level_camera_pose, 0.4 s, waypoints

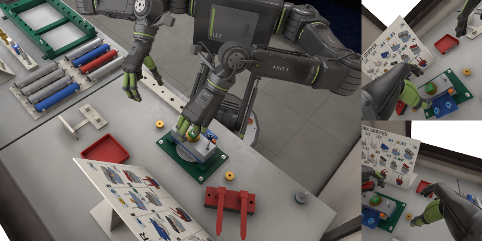R -87 593 538, 31 90 -31, -71 0 -71, 74, tips 15 3 127, 23 92 126, 6 93 126, -10 40 66, -21 39 60. L 45 618 422, 0 100 1, 70 -1 71, 71, tips 15 -5 124, 24 -90 125, 6 -93 125, -10 -41 66, -21 -39 60. Base. Camera 757, 1 81 58, 100 -1 0
R478648385531590469429500429074t500500500i500500500m500500500r500500500l500500500 L511655356500600501570499571071t500500500i500500500m500500500r500500500l500500500 B500500500

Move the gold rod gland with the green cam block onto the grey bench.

R478648385531590469429500429046t500511498i500481500m500480500 L511662355500600501570499571057t500490500i500506500m500509500l501500500
